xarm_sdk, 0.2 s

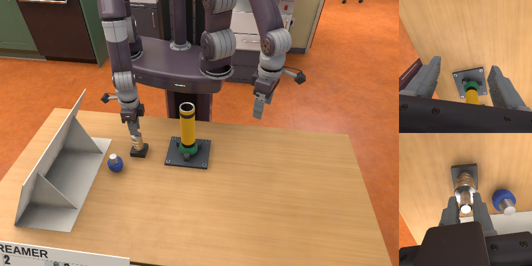R 315 -57 133, 0 0 -100, 97 26 0, 24. L 246 389 298, 0 0 -100, 97 -23 0, 74. Base. Camera 978 395 893, -67 -20 -71, -29 96 1
right.set_servo_cartesian([315.2, -56.7, 133.4, 179.9, 0.2, 104.9])
right.set_gripper_position(217)
left.set_servo_cartesian([246.2, 388.7, 298.1, -180.0, -0.3, 76.6])
left.set_gripper_position(667)
base.move(0.0, 0.0, 0.0)

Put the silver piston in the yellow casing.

right.set_servo_cartesian([316.1, -56.9, 131.7, 179.8, 0.1, 104.9])
left.set_servo_cartesian([246.2, 388.3, 298.2, -180.0, -0.3, 76.6])
